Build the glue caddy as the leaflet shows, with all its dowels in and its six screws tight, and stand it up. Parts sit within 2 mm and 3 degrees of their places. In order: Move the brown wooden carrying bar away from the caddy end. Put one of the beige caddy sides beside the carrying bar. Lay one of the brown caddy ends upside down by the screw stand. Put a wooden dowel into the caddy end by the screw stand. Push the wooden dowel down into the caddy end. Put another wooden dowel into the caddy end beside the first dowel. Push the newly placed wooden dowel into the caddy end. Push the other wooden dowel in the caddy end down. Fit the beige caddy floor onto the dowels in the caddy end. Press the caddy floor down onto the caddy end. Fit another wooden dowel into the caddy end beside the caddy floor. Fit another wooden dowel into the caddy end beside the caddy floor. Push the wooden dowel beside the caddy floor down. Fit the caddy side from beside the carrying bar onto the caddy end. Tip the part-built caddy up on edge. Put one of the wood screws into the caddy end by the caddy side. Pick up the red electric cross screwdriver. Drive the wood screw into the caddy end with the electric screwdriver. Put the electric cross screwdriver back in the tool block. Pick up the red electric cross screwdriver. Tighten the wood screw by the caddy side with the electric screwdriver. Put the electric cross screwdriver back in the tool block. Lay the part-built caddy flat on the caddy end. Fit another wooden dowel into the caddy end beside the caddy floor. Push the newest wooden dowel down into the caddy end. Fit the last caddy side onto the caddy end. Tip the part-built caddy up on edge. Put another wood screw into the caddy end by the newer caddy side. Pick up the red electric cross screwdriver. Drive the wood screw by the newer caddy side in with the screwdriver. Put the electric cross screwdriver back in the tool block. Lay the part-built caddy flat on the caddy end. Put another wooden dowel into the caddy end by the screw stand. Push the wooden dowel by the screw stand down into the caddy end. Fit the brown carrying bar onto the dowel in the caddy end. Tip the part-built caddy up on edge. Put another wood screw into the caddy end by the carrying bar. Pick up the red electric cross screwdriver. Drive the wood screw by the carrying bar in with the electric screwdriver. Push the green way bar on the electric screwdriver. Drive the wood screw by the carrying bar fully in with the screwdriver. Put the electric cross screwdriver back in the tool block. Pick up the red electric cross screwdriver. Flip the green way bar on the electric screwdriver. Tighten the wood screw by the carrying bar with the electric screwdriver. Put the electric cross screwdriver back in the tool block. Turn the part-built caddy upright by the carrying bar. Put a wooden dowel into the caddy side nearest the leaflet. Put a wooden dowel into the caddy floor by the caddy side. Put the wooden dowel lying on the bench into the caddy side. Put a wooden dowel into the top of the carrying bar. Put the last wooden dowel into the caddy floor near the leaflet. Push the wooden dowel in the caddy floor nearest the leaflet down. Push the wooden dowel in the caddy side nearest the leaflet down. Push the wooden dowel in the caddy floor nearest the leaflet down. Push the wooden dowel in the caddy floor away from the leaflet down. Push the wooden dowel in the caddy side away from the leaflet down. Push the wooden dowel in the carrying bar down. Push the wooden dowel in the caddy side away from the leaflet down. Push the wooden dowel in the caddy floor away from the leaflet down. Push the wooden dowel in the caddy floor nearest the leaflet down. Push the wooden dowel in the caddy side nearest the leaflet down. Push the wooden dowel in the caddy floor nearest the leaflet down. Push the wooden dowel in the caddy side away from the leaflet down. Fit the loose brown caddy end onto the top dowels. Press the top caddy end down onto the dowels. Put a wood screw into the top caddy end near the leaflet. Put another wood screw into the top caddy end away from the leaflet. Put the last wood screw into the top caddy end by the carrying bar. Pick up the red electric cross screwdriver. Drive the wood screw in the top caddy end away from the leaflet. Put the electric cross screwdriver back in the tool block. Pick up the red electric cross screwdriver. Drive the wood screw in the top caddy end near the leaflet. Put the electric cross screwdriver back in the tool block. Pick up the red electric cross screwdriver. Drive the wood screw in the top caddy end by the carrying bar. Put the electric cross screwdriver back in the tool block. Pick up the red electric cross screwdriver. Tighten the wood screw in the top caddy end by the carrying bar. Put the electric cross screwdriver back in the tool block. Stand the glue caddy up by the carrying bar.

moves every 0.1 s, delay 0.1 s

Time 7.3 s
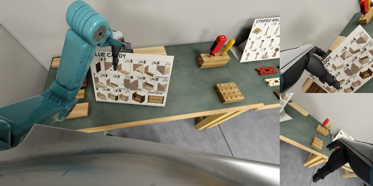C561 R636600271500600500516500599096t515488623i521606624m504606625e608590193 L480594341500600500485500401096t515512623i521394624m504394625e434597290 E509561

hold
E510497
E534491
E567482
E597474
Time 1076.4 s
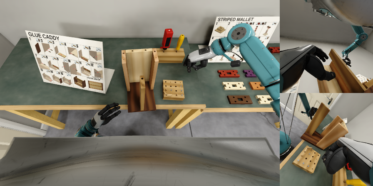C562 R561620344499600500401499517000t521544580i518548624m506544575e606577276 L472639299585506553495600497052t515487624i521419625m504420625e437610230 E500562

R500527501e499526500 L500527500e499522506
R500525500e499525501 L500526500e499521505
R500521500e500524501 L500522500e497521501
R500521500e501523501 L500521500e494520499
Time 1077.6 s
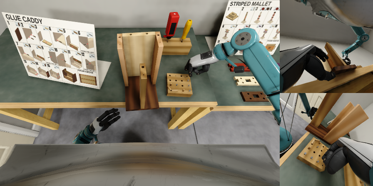C562 R565614335499600500401499517000t521544580i518548624m506544575e611576268 L476633291585506553495600497052t515487624i521419625m504420625e439605220 E500562

hold
hold
L504501503t500499500i500501500m500501500
L508501506t500498500i500502500m500502500
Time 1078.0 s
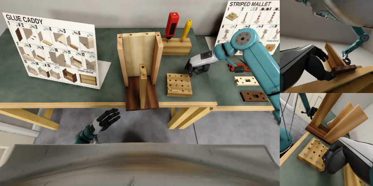C562 R565614335499600500401499517000t521544580i518548624m506544575e611576268 L476633291585505553495600497052t515487624i521419625m504420625e439605221 E500562

L513501509t500495500i500503500
L517501511t500498500i500502500m500502500
L519501512t500496500i500503500m500502500
L519502511t500501500i500501500m500501500
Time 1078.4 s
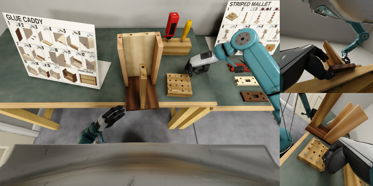C562 R565614335499600500401499517000t521544580i518548624m506544575e611576268 L484634296585505553495600497046t515483624i521422625m504422625e443606225 E500562

L518501512
L516500512i500499500e504500512
L514500510e500500511
L511502507e500500509
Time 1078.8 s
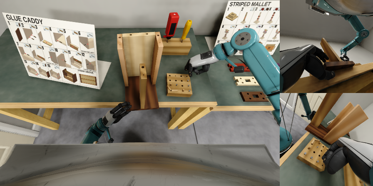C562 R566615336499600500401499517000t521544580i518548624m506544575e612577269 L491635300585505553496600497046t515484624i521423625m504423625e446607230 E500562

L508502505e502501507
L505501503e502501504
L503500501
hold
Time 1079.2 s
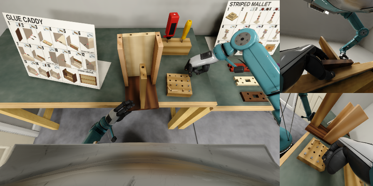C562 R566616336499600500401499517000t521544580i518548624m506544575e612577269 L494636302585505553495600497047t515484624i521422625m504423625e447607233 E500562

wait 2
L500499500t500494500i500505500m500505500
L500498501t500495500
Lt500495500i500505500m500505500
Lt500496500i500505500m500505500
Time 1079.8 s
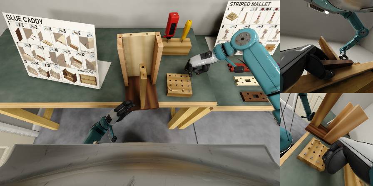C562 R566615336499600500401499517000t521544580i518548624m506544575e612577269 L494635303585505553495600497038t515480624i521427625m504427625e447607232 E500562

Lt500496500i500505500m500505500
Lt500496500i500505500m500505500
Lt500496500i500505500m500505500
Lt500496500i500505500m500505500
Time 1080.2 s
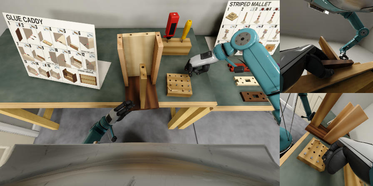C562 R566615336499600500401499517000t521544580i518548624m506544575e612577269 L494635303585505553495600497028t515476624i521433625m504433625e447607232 E500562

Lt500495500i500505500m500505500
Lt500495500i500505500m500505500
Lt500495500i500505500m500506500
Lt499500500i500505500m500506500
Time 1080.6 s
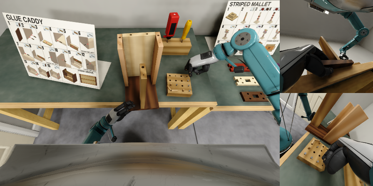C562 R566615336499600500401499517000t521544580i518548624m506544575e612577269 L494635303585506553495600497017t515471625i521439625m504439626e447607232 E500562

Lt500501500i500505500m500501500
Lt501481494i500511496m500506497
Lt504463484i499521490m500511494
Lt507452473i498529483m501517491
Lt506454474
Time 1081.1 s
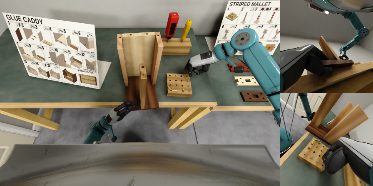C562 R566616336499600500401499517000t521544580i518548624m506544575e612577269 L494635303585505553495600497012t516469624i524442625m504442625e447607232 E500562

Lt506454473m500517491
Li497529483
hold
hold
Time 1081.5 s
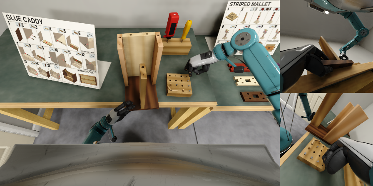C562 R566615336499600500401499517000t521544580i518548624m506544575e612577269 L495635302585505553495600497011t514468624i521442625m500442625e447607232 E500562

hold
hold
L498498500498500500500
L498495500497500499500
L499491500496500499500
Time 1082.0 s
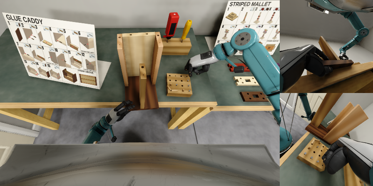C562 R565614335499600500401499517000t521544580i518548624m506544575e611576268 L493634302585506553495600495011t514469624i521443625m500442625e445606230 E500562

L499488500494500499500
L499486501493500499500
L499483501491500499500
L499481502490500499500
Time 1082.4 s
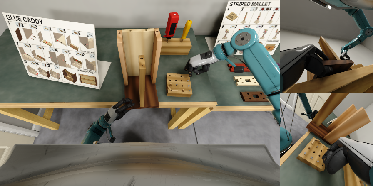C562 R565614335499600500401499517000t521544580i518548624m506544575e611576268 L493628303585511551496599485011t514469624i521443625m500442625e445605222 E500562

L500480504489500498500i498529484m505517491
L500479506488500498500
L499479507488499499500
L499479507489499499500e491497487
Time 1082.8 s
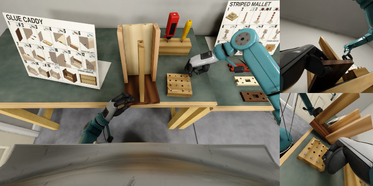C562 R566615336499600500401499517000t521544580i518548624m506544575e612577269 L494622305585518549498595470011t515469624i521443625m502442625e446605216 E500562

L498480508489500498500e488498491
L498481509489500498500e484499495
L499483509489500499500e479498498
L500484510489500499500e478498501
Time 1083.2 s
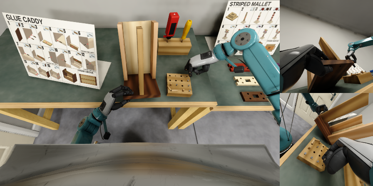C562 R565614335499600500401499517000t521544580i518548624m506544575e611576268 L492613308585524546499589454011t515468624i521442625m502442625e440603212 E500562

L500484510489500499500
L500484511488500499500
L500485512488500499500
L499487513490499499500
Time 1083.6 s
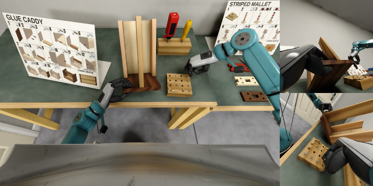C562 R566616336499600500401499517000t521544580i518548624m506544575e612577269 L493606314586532540501578437011t515468624i521442625m502442625e429604215 E500562

L498489513491499499500
L498491511492500500500
L498493509493501500500
L499497505496500500500
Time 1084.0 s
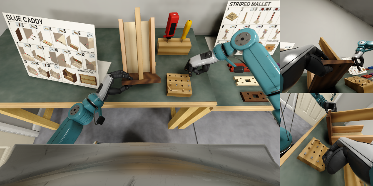C562 R566616336499600500401499517000t521544580i518548624m506544575e612577269 L493602319586535536501570428011t515468624i521442625m502442625e418602223 E500562

L499500502
hold
hold
L499499505496500500500
L499497509492500499500t505454474i498531483m503518490
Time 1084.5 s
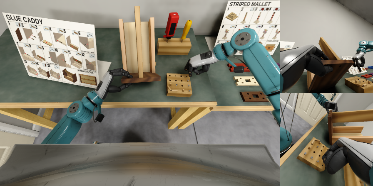C562 R566616336499600500401499517000t521544580i518548624m506544575e612577269 L493601319586536536502568427011t515468624i521442625m502442625e414601225 E500562

L498495512491500499500
L499494513490500500500
L498495516489500500500i499530483m505519489
L498496517488500500500
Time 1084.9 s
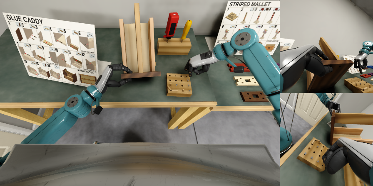C562 R566615336499600500401499517000t521544580i518548624m506544575e612577269 L493598324587538531503560420011t514468624i521442625m500442625e404595236 E500562

L498496517488500500500
L498496518488500500500m501517491
L499497519487500500500
L499498519487500500500e490468537
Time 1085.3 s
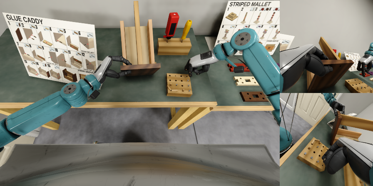C562 R566616336499600500401499517000t521544580i518548624m506544575e612577269 L492594331587542525503546411011t515468624i520442625m504442625e393583254 E500562

L499499518487500500500e493468534
L499499519487501500500t505455474m502519490e496469531
L499500519487501500500e499469529
L499501519488500500500m501518491e501468528
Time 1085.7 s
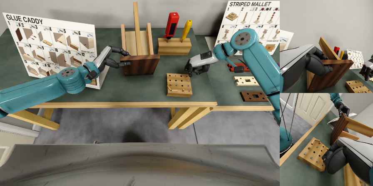C562 R566616336499600500401499517000t521544580i518548624m506544575e612577269 L491591340588544516504527404011t515468624i520442625m506441625e390566271 E500562

L499502517489500500500m498516492e502466527
L498503515489501500500e504467524
L499504512490501500500e505473519
L499505509492501500500i499532482m502519490e506478516
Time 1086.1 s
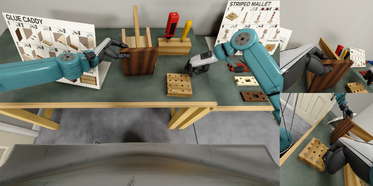C562 R565614335499600500401499517000t521544580i518548624m506544575e611576268 L489589347589545509504512401011t515467624i520441625m503441625e390551281 E500562

L499506507493501500500e506482513
L499506507493501501500e506485511
L499506504494501501500m505520489e506488509
L500506502495501501500e505491507
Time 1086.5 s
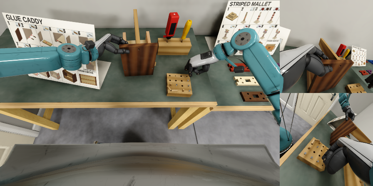C562 R565614335499600500401499517000t521544580i518548624m506544575e611576268 L489589352589545505504503400011t515467624i521441625m500442625e392544286 E500562

L500506502496500500500e505494505
L500506502496500500500e504496504
L500505502e503498503
Le502500502
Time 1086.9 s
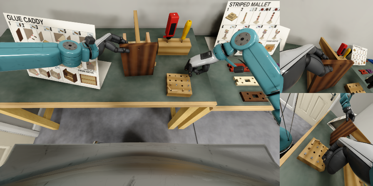C562 R566616336499600500401499517000t521544580i518548624m506544575e612578270 L490591353589545503504498400011t516468624i521442625m502442625e394544288 E500562

Lm503519490
hold
Ri500498500
Rt500500508i499507502 Lt504454474m504520489
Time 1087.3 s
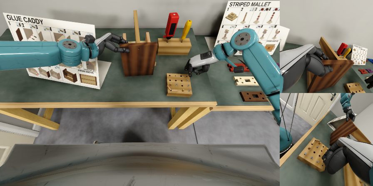C562 R566616336499600500401499517000t521544580i518548624m506544575e612577270 L490590353589545503504498400011t515469624i521443625m500442625e394543288 E500562

Rt498492529i497526505 L499506501
Rt495468542i497546502 Lm503519490
Rt495449533i499548497 Lm499515493
Rt496455514i500533495
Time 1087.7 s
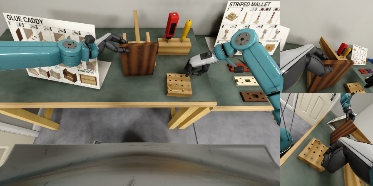C562 R566616336499600500401499517021t518527618i515582629m506544575e612577269 L490590353589545503504498400011t516469624i521443625m506442625e394543288 E500562

Rt499472500 Lm500516492
Rt499488498 Lm501518491
hold
Rt500506501i501498501 L500506501t502464484i499523489m500513494
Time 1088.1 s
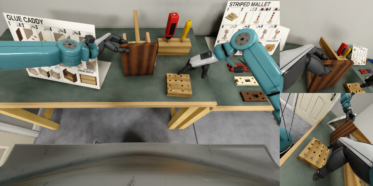C562 R566616336499600500401499517070t515489623i515606624m506544575e612577270 L490590353589545503504498400011t515468624i521443625m505442625e394543288 E500562

Rt500512501i500492502 L500503502t500487496i499508497m497506497
Rt500512501i500489502 L500501501t499500500i500499500m496499500
Rt500512500i500488501 L500501500t500501500i501498500m498498500
Rt500511500i500489500 L500500499500501501500t500499499i501499500m499499500e501494502
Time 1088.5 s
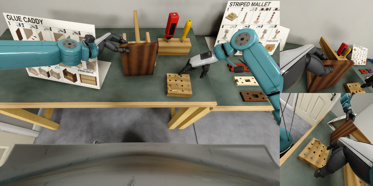C562 R566616336499600500401499517057t515499625i515598626m506544575e612577269 L490590353589545503504498400014t515471625i520442625m506442625e394543288 E500562

Rt500512500i500490500 L500495498502503502500t500499499i500499500m499499500e501489503
R500502500t500513500i500490500 L501490498503505503500t500503499i500496500m499496500
R500503500t500511500i500490500 L500484499504507505500t500508500i500489500m499489500
R500504500t500509500i500490500 L499479500506509506500t500512500i500482499m500483499
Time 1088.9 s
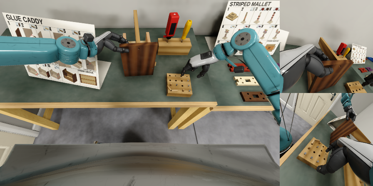C562 R565615335499600500401499517033t515515625i515582626m506544575e611576268 L488586352588548500500500400020t515473624i521438625m504438626e393535288 E500562

R500504500t500508500i500488500 L500480502507510507500i500487500m500488499
R500504500t500509500i500487500 L501484503507511508500t500505500i500494500m500494500
R499504500t500509500 L503488503507512508500
R499505499t501511497i502487496m500500499 L504493503508512509500e506496505
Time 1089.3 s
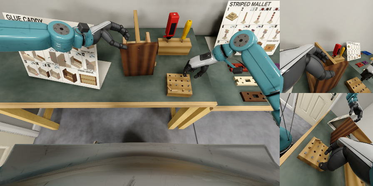C562 R565616336499600500401499517017t515524625i515570626m506544574e610577268 L488580352582556493486509401044t515483624i521423625m504424625e394529289 E500562

R499506499t500501500i500496500m500499500 L505495504508512509500
R500506500t500503499i500496499 L505496504508512509500t500499500
R500506500t501517494i502483494m500500498 L506496503508512508500
R500506499t499499500i499501500m500501500 L506496503508512508500
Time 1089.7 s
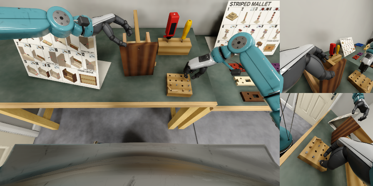C562 R564619335499600500401499517004t516532624i516560625m506543574e610578268 L490577354571569486464518408044t515483624i521423625m504423625e397528292 E500562

R500505500500499499500t500505499i500496499m500500499 L506496503508512508500
R500505500t499492503i498510503m500500501 L506496503508512509500
R500505500 L506497503508512509500
R500504499 L506495503508512508500
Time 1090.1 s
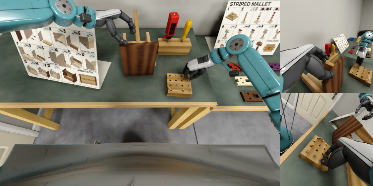C562 R564620335500600500401500516000t515537623i516556624m506544573e609578268 L492576355560578483448522417044t515482624i521423625m504423625e400529294 E500562

R499503500 L506496502508512508500
L506496502508512509500
R500501500 L506496502508512509500
L505496503508512509500
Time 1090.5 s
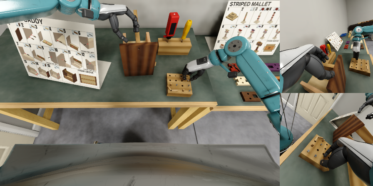C562 R564622335500600500401500516006t515532624i515562625m506544574e609578268 L494574356544588484429523433044t515482624i521423625m504423625e407528298 E500562

L505496503508512508500
L505496503508512508500
L506498502507512509500
L507498501508512509500
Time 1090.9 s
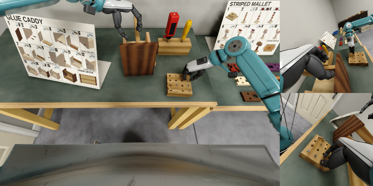C562 R564622335500600500401500516006t515531624i515562625m506544574e609578268 L496573357532594487417521448044t515482624i521423625m504423625e411527300 E500562

L507501501508512509500
L507504502508512509500
L507507503508512509500e518496506
L507507502508512508500e517496505
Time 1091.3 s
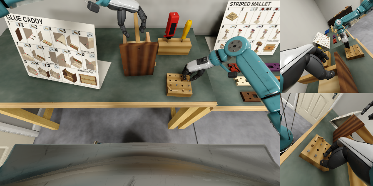C562 R564622335500600500401500516006t515531624i515562625m506544574e609578268 L498574358517598494407514466044t515482624i521423625m504423625e418525303 E500562

L506507501508512508500e516497504
L505508501508512508500
L504512502507510508500
L503514502505508506500
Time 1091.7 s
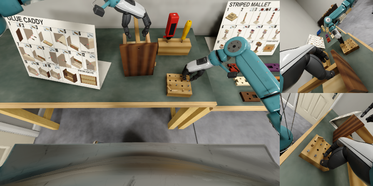C562 R565624336500600500401500516006t515531624i515562625m506544574e610580268 L501579360504600505401504487044t515482624i521423625m504423625e428526305 E500562

L501517501503505504500
L499520500
L500518501
L501515501
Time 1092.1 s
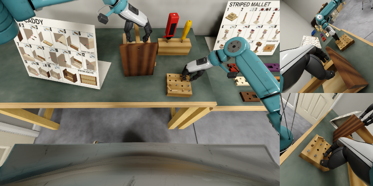C562 R565624336500600500401500516006t515531624i515562625m506544574e610580268 L501587360499600508400500493044t515482624i521423625m504423625e430530306 E500562

L501510500
L500507500
hold
hold
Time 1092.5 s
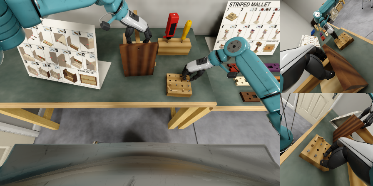C562 R565624336500600500401500516006t515531624i515562625m506544574e610580268 L502591361499600508400500493044t515482624i521423625m504423625e430532306 E500562

hold
R500501500 Lt500496500i500504500m500505500
R500502499 L501500500
R500503499 L502499500t500496500i500504500m500505500
R500503500 L503499500t500497500i500504500m500505500
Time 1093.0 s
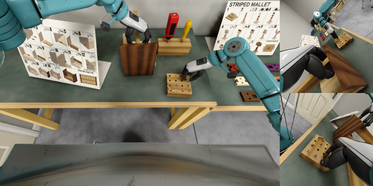C562 R565624336500600500401500516006t515531624i515562625m506544574e610580268 L502591361499600509400500492038t515480624i521426625m504427625e430532306 E500562

R500504501 L502499500t500497500i500504500m500505500
R501504501 Lt500497500i500504500m500505500
R501504500 Lt500497500i500504500m500505500
R500504500 Lt500497500i500504500m500505500
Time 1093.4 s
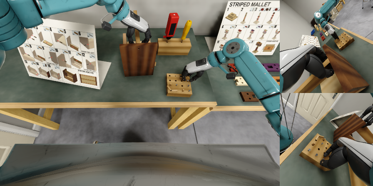C562 R565626336500600500401500516006t515531624i515562625m506544574e610580268 L503591361499600508400500492029t516476624i521431625m504433625e431532306 E500562

R500503500 Lt499497500i500504500m500505500
R500504500 L500500500t499497500i500504500m500506500
Ri500502501 Lt500496500i500504500m500506500
Lt500496500i500504500m500506499
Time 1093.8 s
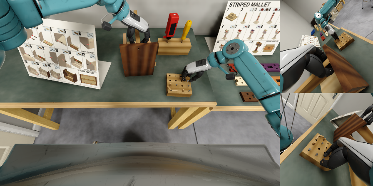C562 R565626336500600500401500516005t515531624i516561625m506544574e609580268 L503591361499600509400500492019t515473624i521437625m504440626e431532306 E500562

Ri499503501 Lt500496500i500504500m500500499
Ri499504501 Lt500501500i500504500
Li500504500
Lt501491498i500504499m501504499
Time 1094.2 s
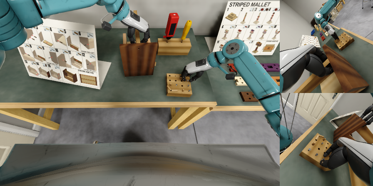C562 R565626336500600500401500516006t515531624i516561625m506544574e609580268 L503591361499600509400500493016t515472624i521441625m504440625e431532306 E500562

Ri499505501 Lt503472490i499516493m501510496
Lt505458479i499526486m501515493
Lt506455475i498529484m501517492
Ri499506501 L500500501t506455475i499529484m501517491
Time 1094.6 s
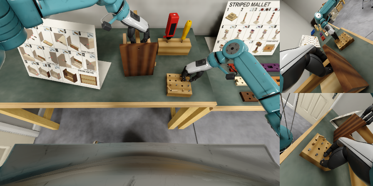C562 R565626336500600500401500516006t515531624i516561625m506544574e609580268 L503591361499600509400500493012t515469624i520442625m504442625e431532306 E500562

hold
Lm498517491
Ri499506502
hold
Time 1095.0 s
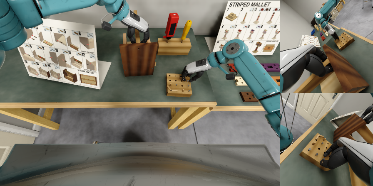C562 R565626336500600500401500516006t515531624i516561625m506544574e609580268 L502591361499600509400500492011t516468624i521443625m507442625e431532306 E500562

Ri498507502
R501504501
hold
Ri499507501
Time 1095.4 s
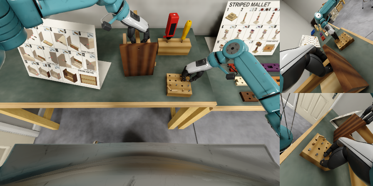C562 R565626336500600500401500516006t515531624i515562626m506544574e609580268 L502591361499600509400500492011t515468624i521442625m506442625e431532306 E500562

hold
hold
hold
Rt500505500i500496500
